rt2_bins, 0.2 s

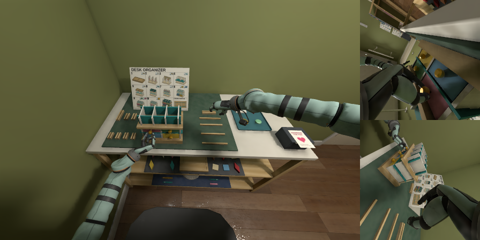R 576 -166 1003, 42 0 -91, 32 94 15, 22, tips 13 15 104, 12 64 105, 5 37 62. L 492 177 912, 96 -4 26, 3 100 1, 7, tips 12 -25 105, 13 -51 105, 6 -37 53. Base. Camera 112 3 1429, 69 3 -73, 4 -100 0

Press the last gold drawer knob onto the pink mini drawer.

0 128 128 128 128 128 128 184 128 128 128 128 128 128 128 128 128 129 128 128 128 128 128 255 128 128 128 128 128 128 128 128 128 128 128 128
